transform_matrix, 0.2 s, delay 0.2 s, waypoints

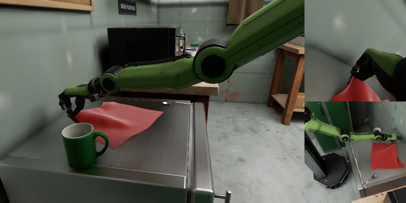R 785 -284 60, 41 -8 -91, 89 -16 42, 8, tips 7 43 122, 21 45 124, 4 87 125, -12 87 121. Camera 389 282 354, 18 -91 -37, -98 -19 -2
matrix: 0.181 0.893 0.413 0.785 0.983 -0.164 -0.077 -0.284 -0.001 0.420 -0.908 0.060; gripper: 0.008; thumb: 0.007 0.043 0.122; index: 0.021 0.045 0.124; middle: 0.004 0.087 0.125; ring: -0.012 0.087 0.121

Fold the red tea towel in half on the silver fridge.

matrix: 0.173 0.894 0.413 0.785 0.985 -0.156 -0.073 -0.280 -0.001 0.420 -0.908 0.058; gripper: 0.000; thumb: 0.016 0.051 0.120; index: 0.020 0.040 0.122; ring: -0.012 0.086 0.121
